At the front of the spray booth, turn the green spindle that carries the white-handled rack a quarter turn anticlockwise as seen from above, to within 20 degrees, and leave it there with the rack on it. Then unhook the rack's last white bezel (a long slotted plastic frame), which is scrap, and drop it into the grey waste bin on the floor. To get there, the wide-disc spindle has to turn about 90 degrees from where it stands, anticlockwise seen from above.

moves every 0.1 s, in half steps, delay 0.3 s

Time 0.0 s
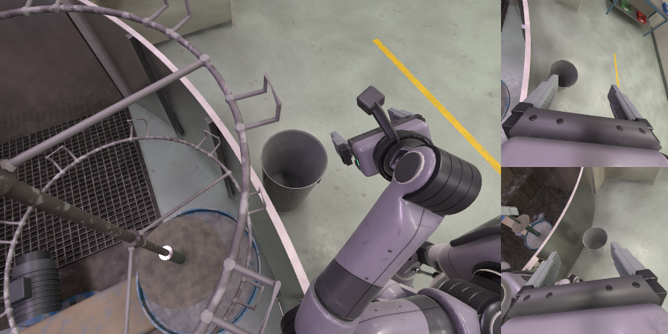C564 R659575355430566527546512588094e746593346 L546599318504566575591467525094e518615235

hold
R500504500 L500504500
R500516500e500516500 L500516500e500516500
R500532500e500532500 L500532500e501532502
R500544500e500544500 L500544500e500544500
R500552500e503548501 L500552500e500548496
R500550500e503548501 L500550500e500546496
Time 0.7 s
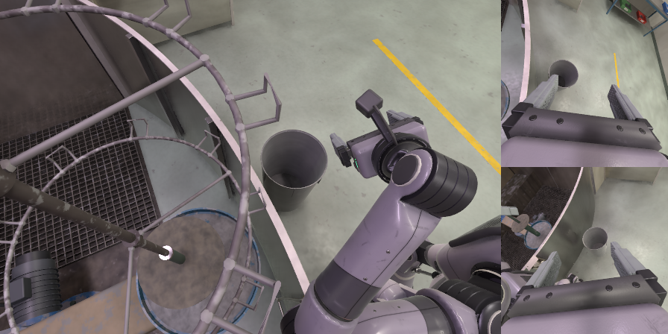C564 R659578355430566527546512588094e746595346 L546602318504566575591467525094e518616234

R500546500e502544499 L500546500e501544497
R500544500e500544500 L500544500e500544500
R500542500e500544500 L500542500e500544500
R500542500e500542500 L500542500e501542502
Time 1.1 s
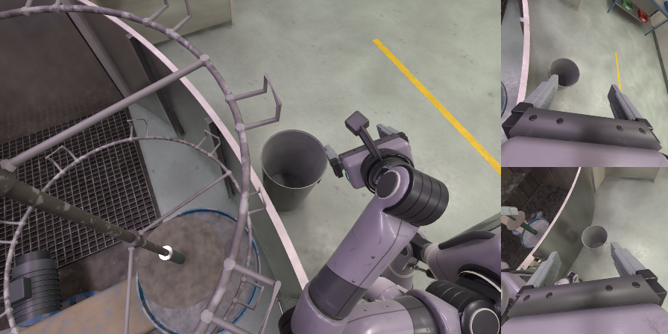C564 R659589355430566527546512588094e746605346 L546612318504566575591467525094e518626234

R500542500e500542500 L500542500e500542500
R500538500e498540501 L500538500e499540503
R500528500e493534500 L500528500e501534509
hold
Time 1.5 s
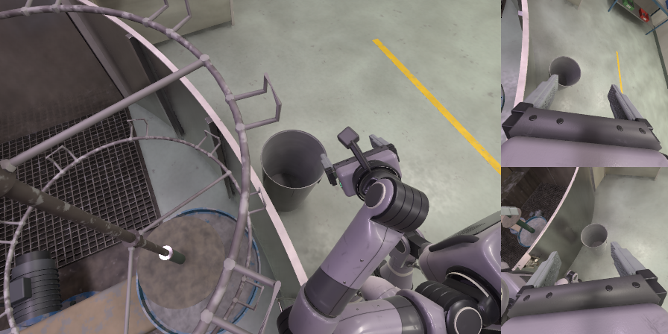C564 R659598355430566527546512588094e747614346 L546622318504566575591467525094e518635234

R500502500
hold
hold
hold
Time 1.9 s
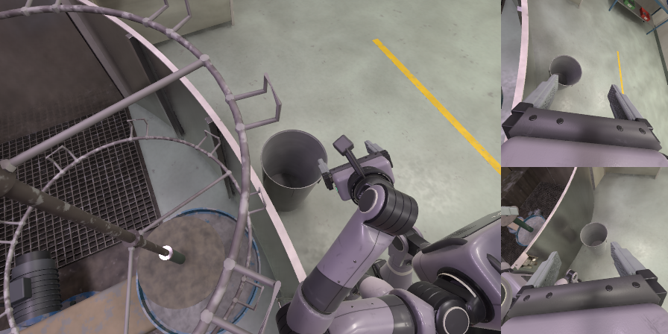C564 R659603356430566527546512588094e746621346 L546626318504566575591467525094e518642235

L482514485503498505500
L461526469506496510497
L441534454510494513500
L428542444512492516495
L424546440512492521500
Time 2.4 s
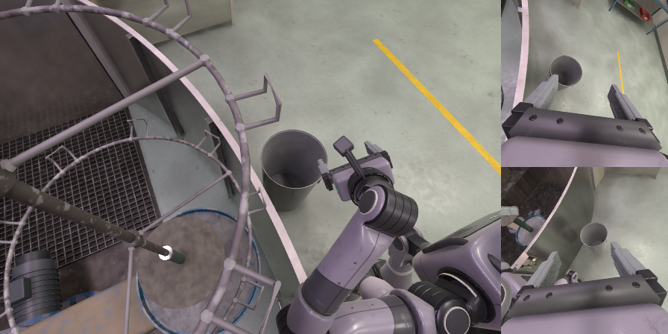C564 R659603356430566527546512588094e746621346 L545628317502566575591468525094e518643233

L423548439512492521500
L423546439511492519500e561548398
L422542437510492517497
L422538437510492517500
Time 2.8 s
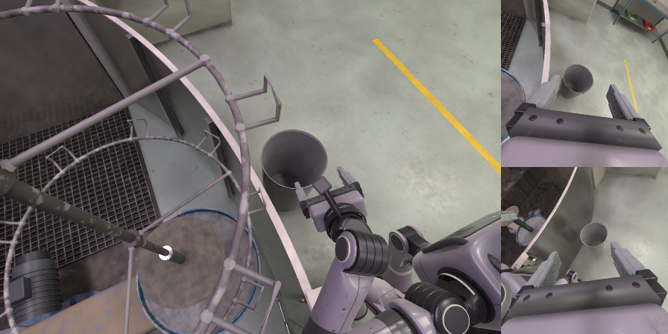C564 R659603355430566527546512588094e746621346 L531636306491559580593477527089e524653211

L421534435509494516500
L422528434508494514500e550538459
L422522434507494512497e539538472
L422516434507496512500e531530482
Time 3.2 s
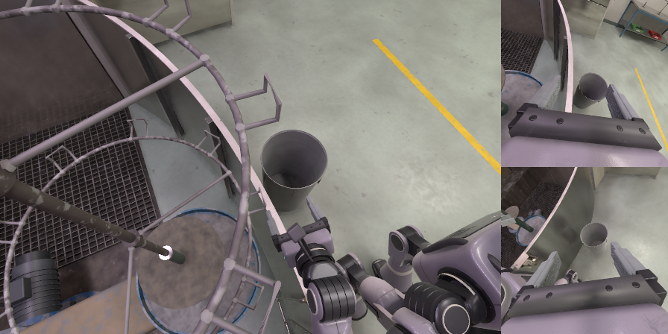C564 R658603355430566527546512588094e746621346 L514646293479550584594487531086e537663191

L421512432506496510500e522524490
L422508434504496507500e510518497
L424504433503496505500e501512502
L425500435503496505500e494504506
